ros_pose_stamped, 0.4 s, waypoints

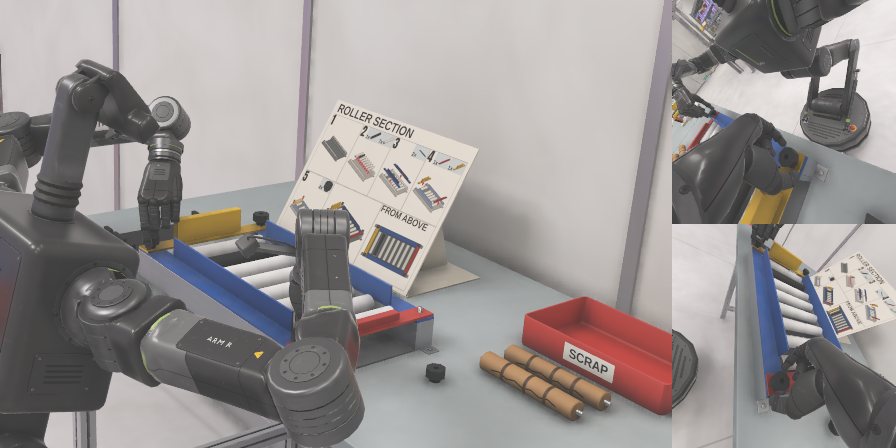R 383 -215 900, 0 0 -100, 56 83 0, 26, tips 15 18 124, 15 75 126, 6 43 74, -9 40 65, -21 38 58. L 384 253 899, 0 0 -100, 61 79 0, 26, tips 15 -18 124, 15 -76 126, 6 -43 73, -10 -41 65, -22 -39 59. Base. Camera -509 -1389 1598, 59 73 -33, 79 -61 6
right_pose: {position: {x: 0.3832, y: -0.2153, z: 0.9004}, orientation: {x: -0.291, y: -0.957, z: 0.002, w: 0.001}}
right_gripper: {position: 0.0260}
right_thumb: {thumb_x: 0.0145, thumb_y: 0.0183, thumb_z: 0.1244}
right_index: {index_x: 0.0151, index_y: 0.0753, index_z: 0.1256}
right_middle: {middle_x: 0.0061, middle_y: 0.0433, middle_z: 0.0738}
right_ring: {ring_x: -0.0095, ring_y: 0.0400, ring_z: 0.0651}
right_little: {little_x: -0.0210, little_y: 0.0383, little_z: 0.0581}
left_pose: {position: {x: 0.3843, y: 0.2525, z: 0.8994}, orientation: {x: 0.324, y: 0.946, z: -0.003, w: 0.000}}
left_gripper: {position: 0.0264}
left_thumb: {thumb_x: 0.0148, thumb_y: -0.0183, thumb_z: 0.1245}
left_index: {index_x: 0.0147, index_y: -0.0760, index_z: 0.1258}
left_middle: {middle_x: 0.0062, middle_y: -0.0435, middle_z: 0.0730}
left_ring: {ring_x: -0.0099, ring_y: -0.0410, ring_z: 0.0647}
left_little: {little_x: -0.0215, little_y: -0.0387, little_z: 0.0586}
base: {forward: 0.0000, left: 0.0000, turn_left: 0.000}

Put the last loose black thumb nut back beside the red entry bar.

right_pose: {position: {x: 0.4129, y: -0.2348, z: 0.9248}, orientation: {x: -0.247, y: -0.969, z: 0.002, w: 0.002}}
right_gripper: {position: 0.0258}
right_thumb: {thumb_x: 0.0147, thumb_y: 0.0182, thumb_z: 0.1244}
right_index: {index_x: 0.0150, index_y: 0.0750, index_z: 0.1256}
right_middle: {middle_x: 0.0061, middle_y: 0.0435, middle_z: 0.0733}
right_ring: {ring_x: -0.0095, ring_y: 0.0401, ring_z: 0.0656}
right_little: {little_x: -0.0209, little_y: 0.0384, little_z: 0.0584}
left_pose: {position: {x: 0.4082, y: 0.2529, z: 0.9323}, orientation: {x: 0.291, y: 0.957, z: -0.003, w: 0.000}}
left_thumb: {thumb_x: 0.0144, thumb_y: -0.0176, thumb_z: 0.1245}
left_middle: {middle_x: 0.0060, middle_y: -0.0435, middle_z: 0.0744}
left_ring: {ring_x: -0.0099, ring_y: -0.0400, ring_z: 0.0657}
left_little: {little_x: -0.0208, little_y: -0.0388, little_z: 0.0600}
base: {forward: -0.0001, left: 0.0001, turn_left: 0.000}
